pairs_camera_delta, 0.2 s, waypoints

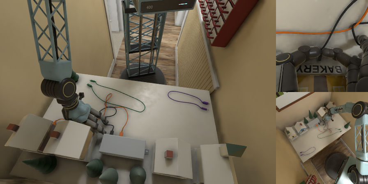R -264 174 660, 6 68 73, 100 -1 -7, 0, tips 0 -15 159, 30 95 176, 0 8 159, -30 95 176. Base. Camera 676, 2 -54 -84

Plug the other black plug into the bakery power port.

position x=+0 y=+3 z=-6 rotation rx=-0.4 ry=-0.3 rz=-0.1 thumb thumb_x=+0 thumb_y=+9 thumb_z=-6 index index_x=+0 index_y=+1 index_z=+0 middle middle_x=+0 middle_y=-12 middle_z=-7 ring ring_x=+0 ring_y=+0 ring_z=+0 | base forward=+0 left=+0 turn_left=+0.0
